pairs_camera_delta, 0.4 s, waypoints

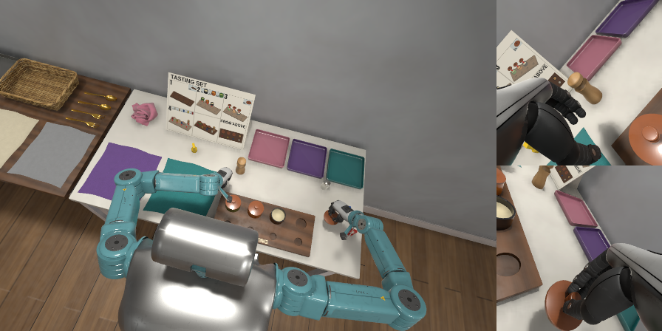R 365 216 1179, -9 45 89, -31 -86 41, 11, tips 15 32 125, 21 56 126, 4 59 125. L -104 79 1190, -10 45 89, -40 80 -45, 45, tips 15 -17 124, 21 -76 126, 4 -77 125. Base. Camera 2051, 10 -45 -89

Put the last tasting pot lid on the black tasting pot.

R: position x=-78 y=-10 z=-5 rotation rx=+0.4 ry=-2.2 rz=-3.6 grip=-11 thumb thumb_x=+3 thumb_y=+18 thumb_z=-6 index index_x=-1 index_y=-11 index_z=-4 middle middle_x=+0 middle_y=-5 middle_z=-2 | L: position x=-55 y=-70 z=+31 rotation rx=+1.8 ry=-7.4 rz=-14.2 grip=+4 thumb thumb_x=+0 thumb_y=+3 thumb_z=+0 index index_x=+0 index_y=-2 index_z=+0 middle middle_x=+0 middle_y=-2 middle_z=+0
